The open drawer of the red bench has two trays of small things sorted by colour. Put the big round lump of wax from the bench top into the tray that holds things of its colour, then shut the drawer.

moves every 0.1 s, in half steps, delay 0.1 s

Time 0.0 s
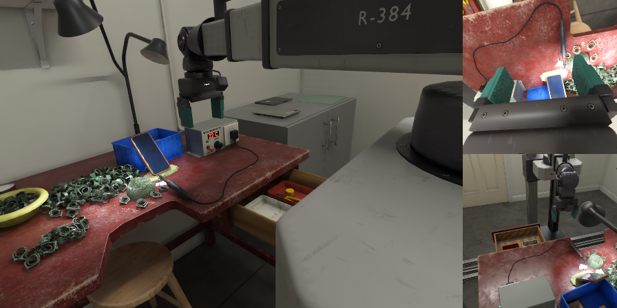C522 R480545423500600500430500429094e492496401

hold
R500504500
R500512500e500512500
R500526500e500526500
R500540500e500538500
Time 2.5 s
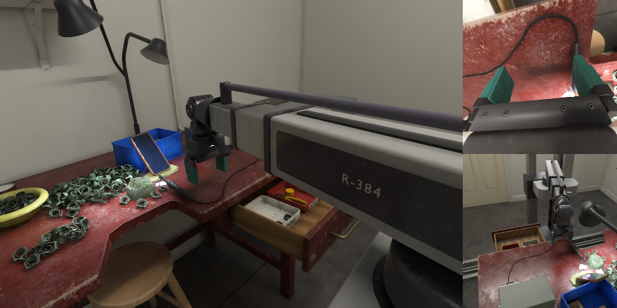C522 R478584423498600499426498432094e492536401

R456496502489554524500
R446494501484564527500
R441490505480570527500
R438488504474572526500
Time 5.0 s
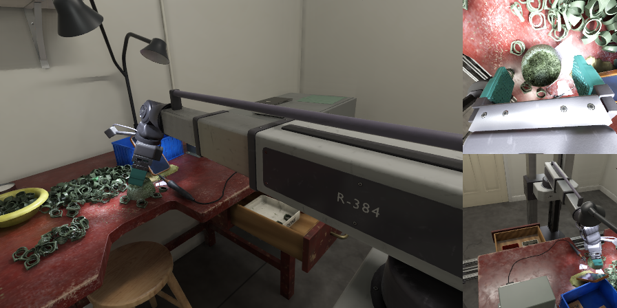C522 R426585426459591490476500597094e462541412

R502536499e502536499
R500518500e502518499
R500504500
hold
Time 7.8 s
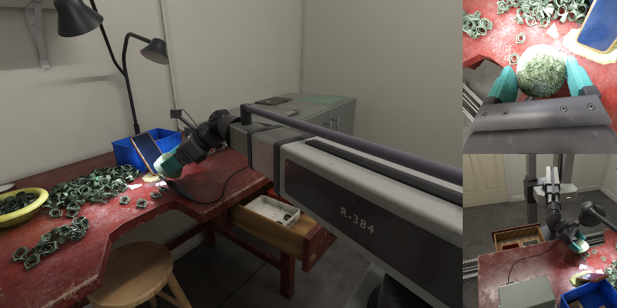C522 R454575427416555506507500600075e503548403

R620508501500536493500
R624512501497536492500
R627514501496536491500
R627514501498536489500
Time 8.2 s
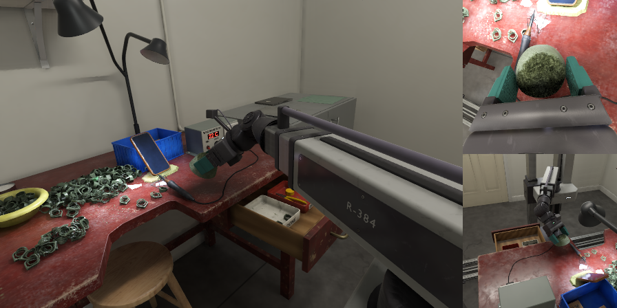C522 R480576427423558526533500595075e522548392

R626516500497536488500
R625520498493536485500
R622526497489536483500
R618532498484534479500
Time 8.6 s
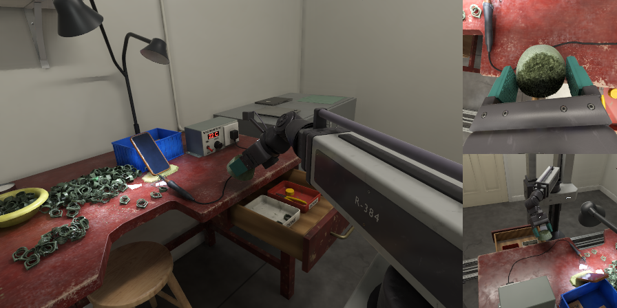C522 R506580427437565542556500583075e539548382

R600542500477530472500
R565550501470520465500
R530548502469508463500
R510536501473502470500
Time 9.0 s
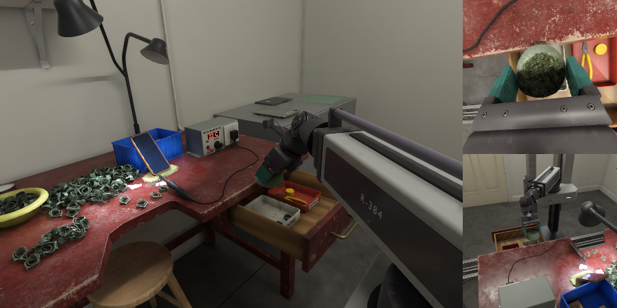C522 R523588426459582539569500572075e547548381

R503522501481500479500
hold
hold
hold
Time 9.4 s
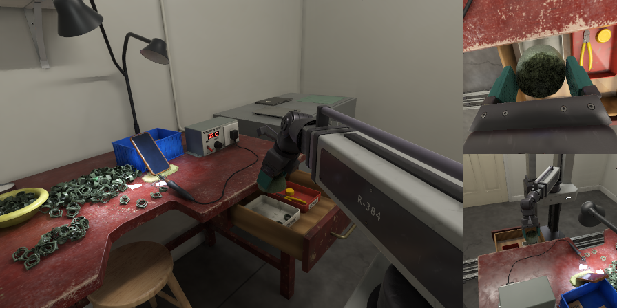C522 R524592426470590530570500572075e542548387

R500502500
R500514500e500514500
R500530500e500530500
R500546500e498542501
R500556500e496546505
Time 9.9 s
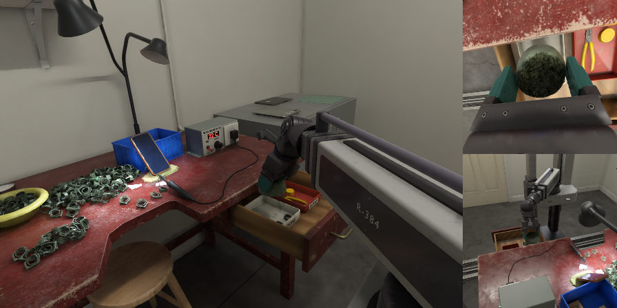C522 R524596426470590530569500572075e542551387

R500558500e496546505
R500558500e498546504
R500556500e498544501
R500554500e500544500
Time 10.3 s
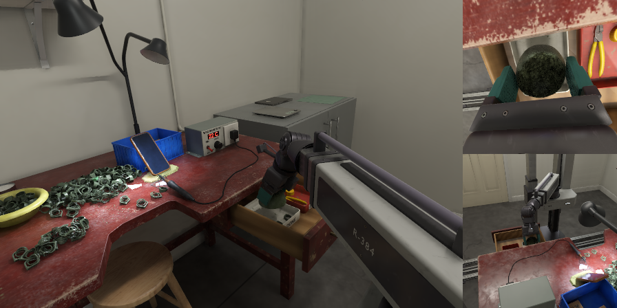C522 R524607426471591529569500572075e542561388

R500548500e502546499
R502536499e504538495
hold
hold
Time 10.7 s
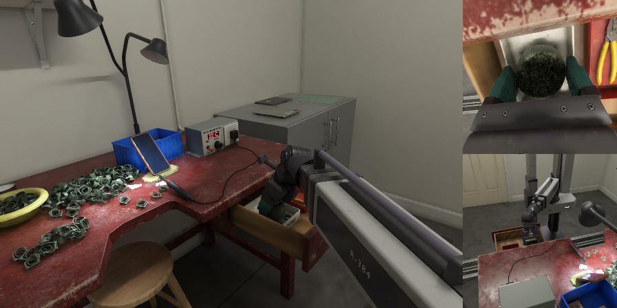C522 R524615426470590530569500572075e542570387

hold
hold
R491500508498502501500
R484500515
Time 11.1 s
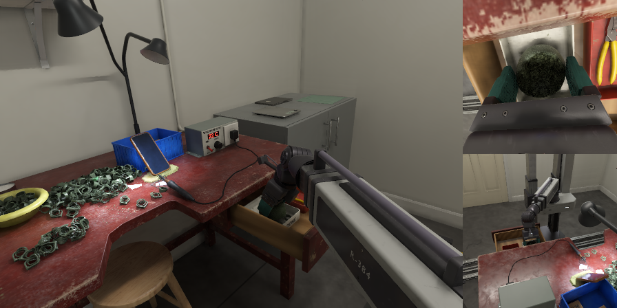C522 R524615426470590530570500572075e542571387

R487500513
R496500505
hold
R500500500
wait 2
R500502500
R500504500
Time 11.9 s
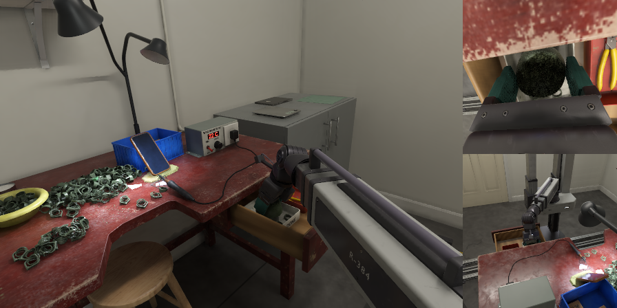C522 R522615429469591529570500571075e540571390

R500506500
R500508500
R500508500
R500508500
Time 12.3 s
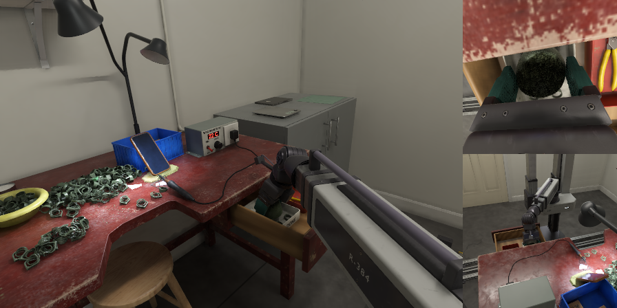C522 R522616429469591530570500571075e540572390

R500510500
R500510500
R500510500
R500508500
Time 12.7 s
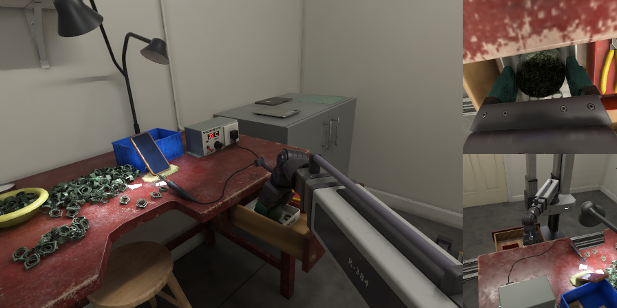C522 R522618429469591530570500571075e540574390

R500508500
R500508500
R500506500
R500504500
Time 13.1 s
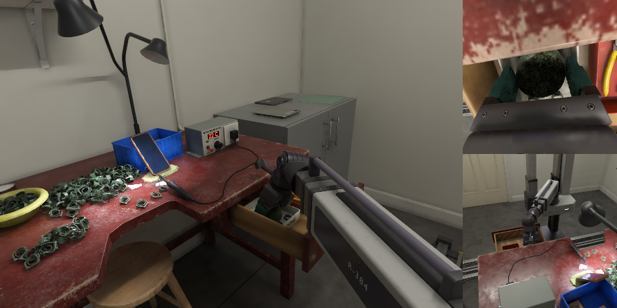C522 R522620429469591530570500571075e540576390

R500500500
hold
hold
hold
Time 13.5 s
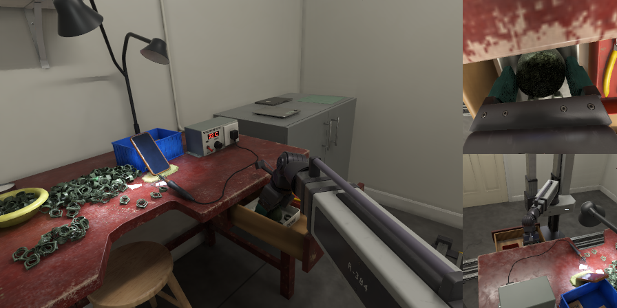C522 R522620429469590530570500571075e540576390

hold
R500500500500500500514
R500500500500500500505
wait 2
R502496499504500502500
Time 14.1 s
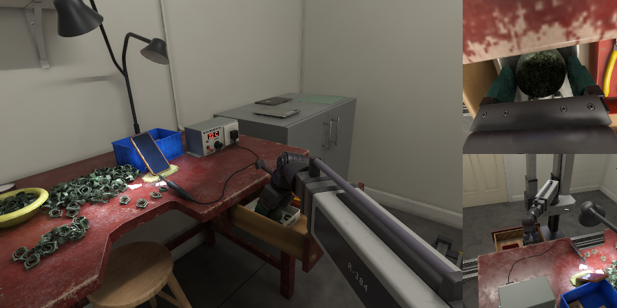C522 R522620429469590530570500571084e540576390

R504488495511500510500
R511478491519500519500
R517464486527498528500
R527458490530496531500
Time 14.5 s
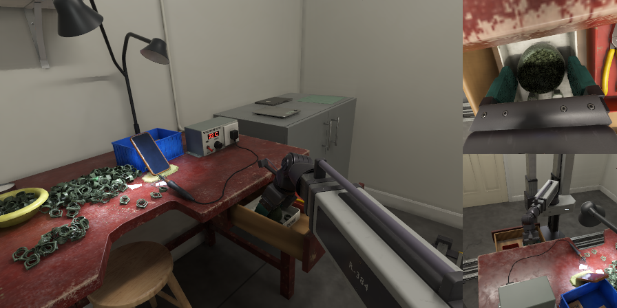C522 R523618428463586536570500571080e544576386

R539456501527494528500
R548460507523490525500
R556458506521486525500
R567456497521484525460
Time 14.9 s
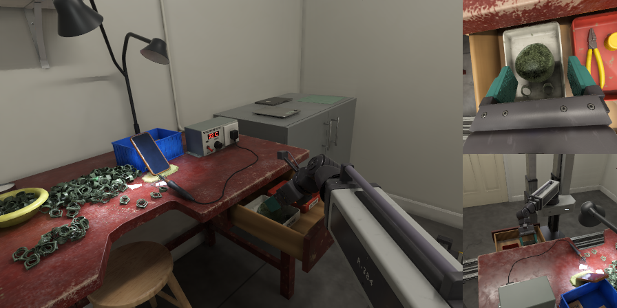C522 R530609427446569549567500575080e556576379

R575454487521486525460
R585454476519486526460
R597458466515488524500
R605466456512490518460
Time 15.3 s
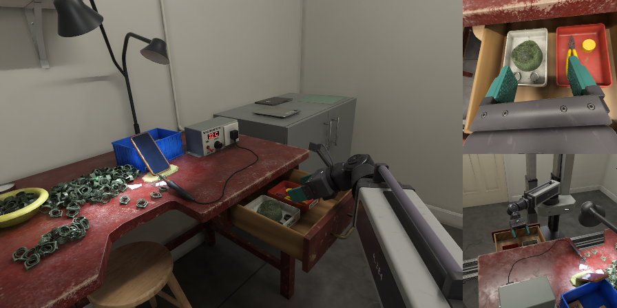C522 R546600424430550551558500581077e574576376

R610476446509492513460
R612490437503494505460
R608508431498492497460
R596534431490486480460
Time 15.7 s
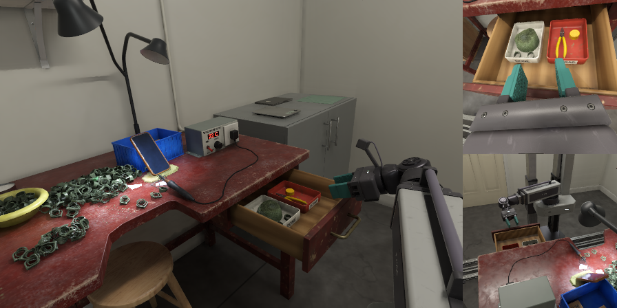C522 R569595413423539550554500584041e594576368

R578568440478478459500
R552588455471472445500
R528590470470468439500
R513580480473468436500
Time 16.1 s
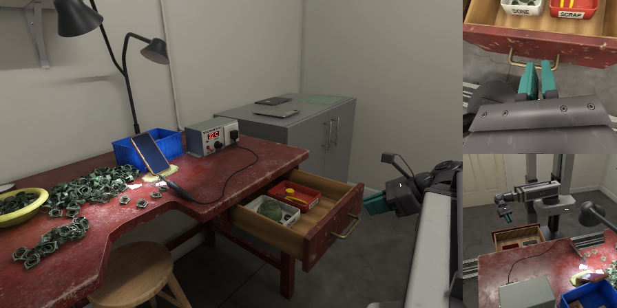C522 R585606401429562534542499591005e604576365

R506566484478470436500
R504548488483474444500
R503532493489480457500
R502520496494488473500
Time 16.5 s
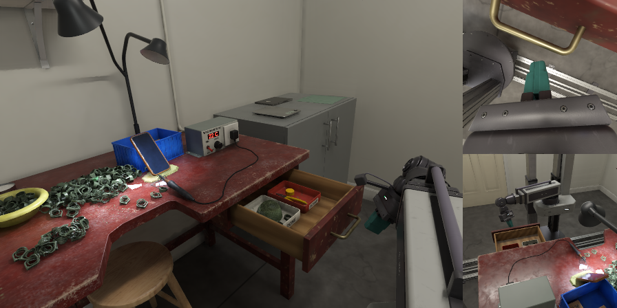C522 R587620397458590509521500598000e595576371

hold
R502502499
hold
hold
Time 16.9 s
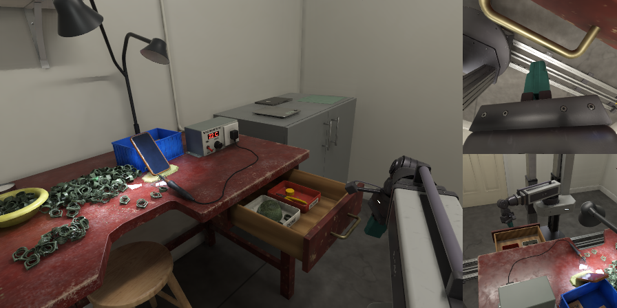C522 R587622397469595505516500599000e591576372

R489500509
R480500517
R476500525499504498500
R470500531500510500500
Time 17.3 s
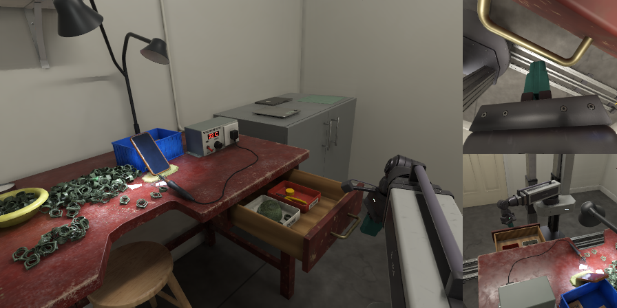C522 R585622399469595505516500599000e590576374

R457500544500518500500
R443500559502528499500
R431500571502536499500
R426500577501540502500
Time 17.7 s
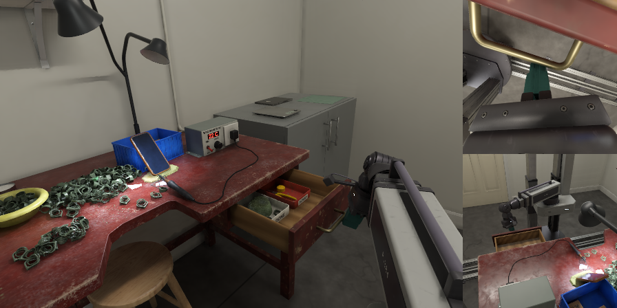C522 R575622409472595510532500595000e582576380

R422498582501540502500
R422500582501540502500
R422500579501540502500
R424498578501538502500
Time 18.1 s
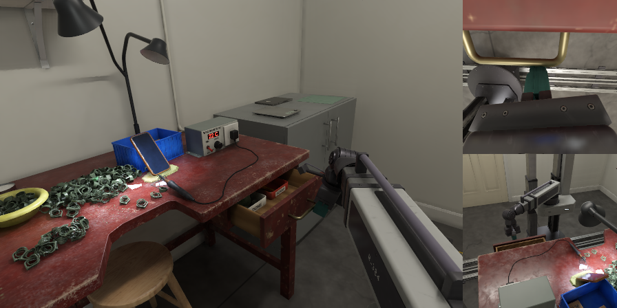C522 R558622426476595517558500582000e569576391

R430500572501526502500
R439500561
R454500546
R467500533
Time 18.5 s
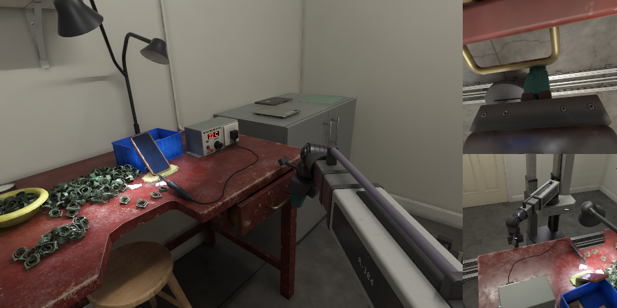C522 R545622440478595521570500572000e556576404

R476500522
R484500515
R491500508
R498500504500502500500
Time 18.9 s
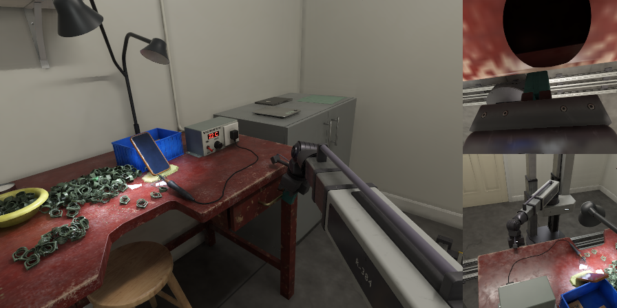C522 R540622444478595521569500572000e551576409

hold
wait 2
R498500501
R497500502
R495500503
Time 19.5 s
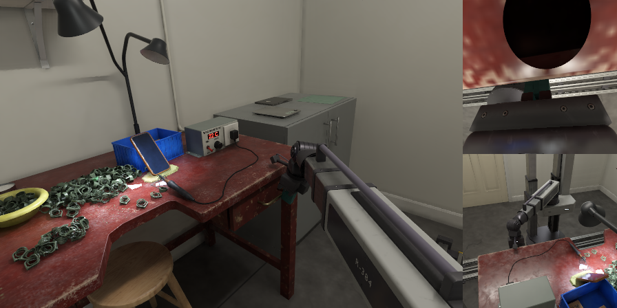C522 R540622445478595521570500571000e551576409

hold
R498500504
R498500504
R496500505
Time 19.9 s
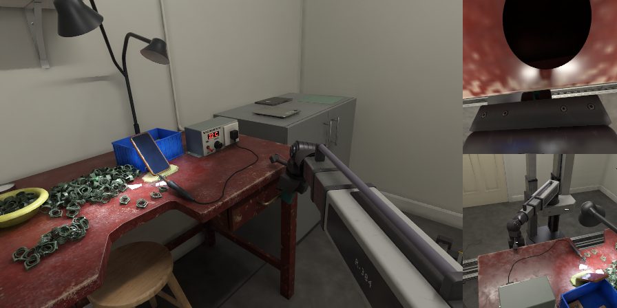C522 R539622445478595521570500571000e551576410

hold
R500500500
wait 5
R511500491
R522500479500500500540
R539500461500500500540
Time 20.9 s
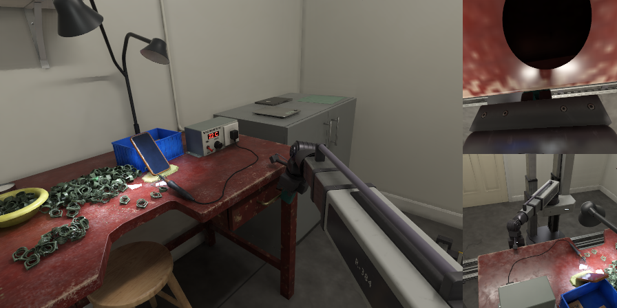C522 R540622445478595521570500571000e551576409

R553500449500500500540
R555500445500500500540
R550500451500500500540
R538500463500500500540
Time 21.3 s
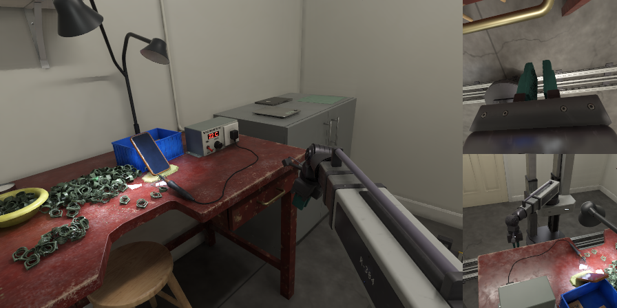C522 R550622435478595522570500571017e559576400

R524500478500500500540
R511500491499500498540
R502500496499500498540
R500500500500500500540
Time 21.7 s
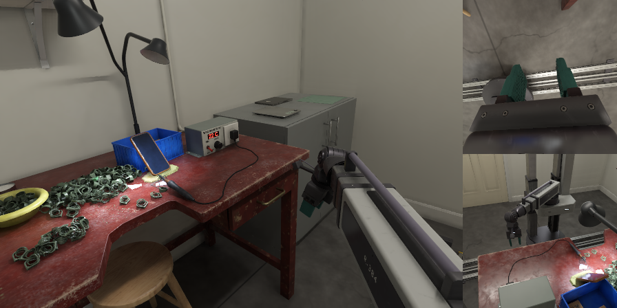C522 R555622430478595522570500571053e564576394

hold
hold
R500502500
hold
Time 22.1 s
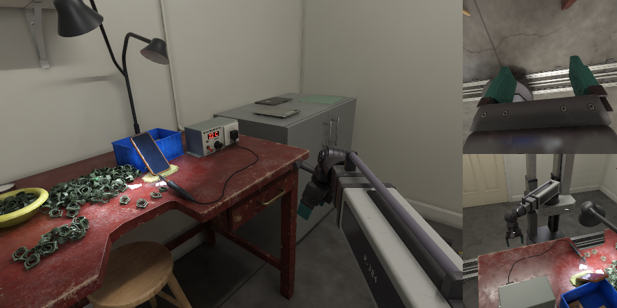C522 R555622430478595522570500571089e564576394

hold
hold
hold
hold
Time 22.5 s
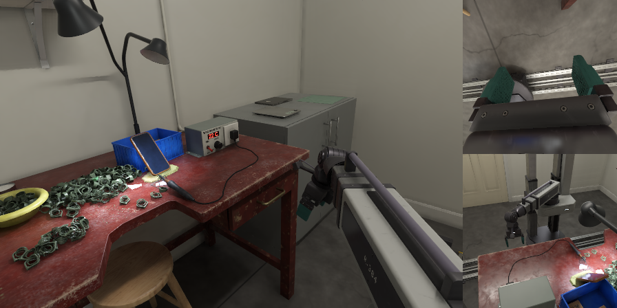C522 R555622430478595522570500571093e564576394

hold
hold
hold
hold
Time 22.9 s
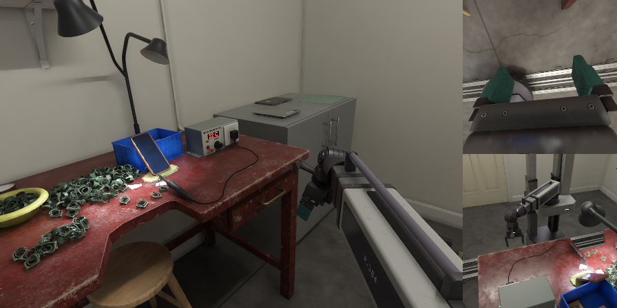C522 R555622430478595522570500571093e564576394

done
